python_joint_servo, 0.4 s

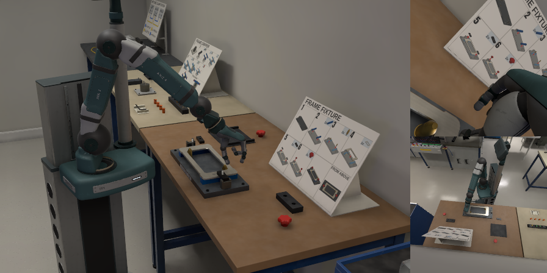R joints -54 8 125 7 -11, 340 405 94, 13 -2 -99, 45 89 4, 21, tips 15 21 124, 15 72 126, 6 43 74. Torso joints 549. Base. Camera 1524 -570 807, -75 54 -38, 58 81 0
arm.servo_j([-0.948, 0.146, 2.176, 0.129, -0.196])
arm.gripper.move(0.021)
arm.move_thumb(0.015, 0.021, 0.124)
arm.move_index(0.015, 0.072, 0.126)
arm.move_middle(0.006, 0.043, 0.074)
torso.move(0.549)
base.move(0.000, 0.000, 0.000)

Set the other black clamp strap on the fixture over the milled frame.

arm.servo_j([-1.015, 0.324, 2.028, 0.120, 0.192])
arm.gripper.move(0.022)
